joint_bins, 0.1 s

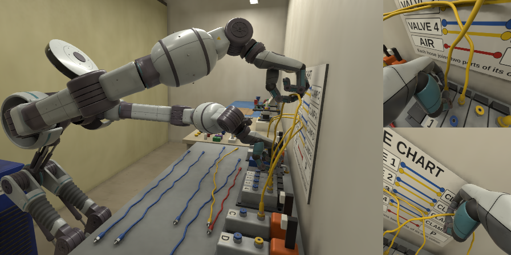R joints 143 18 -80 46 66 -66 31, 1087 -134 354, 26 0 -97, 97 -1 26, 0, tips 23 50 134, 28 65 136, 9 55 79. L joints 121 17 -78 66 42 -76 103, 1054 19 74, 32 -32 -89, -72 -70 -1, 0, tips 23 -43 133, 29 -69 136, 9 -56 78. Torso joints 279. Base. Camera 1027 -892 433, -30 93 -22, 95 32 1

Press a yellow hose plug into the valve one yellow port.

128 126 129 124 130 126 126 48 129 117 131 126 135 132 128 125 132 128 128 128 129 128 128 128 1 128 128 128 128 128 128 128 128 128 128 128 128 128
